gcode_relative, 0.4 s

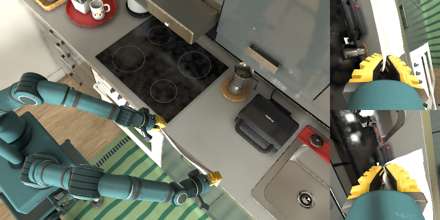R 537 -685 1080, 87 -32 -37, -35 12 -93, 0. L 538 -367 1078, 58 -40 -71, -58 40 -71, 0. Camera 170 -710 2226, 34 30 -89, 71 -71 3

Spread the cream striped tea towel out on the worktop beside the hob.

T1 G91 G1 X0.0 Y0.0 Z0.0 A0.0 B0.0 C0.0 S0.4
T2 G91 G1 X0.0 Y0.0 Z0.0 A0.0 B0.0 C0.0 S0.0
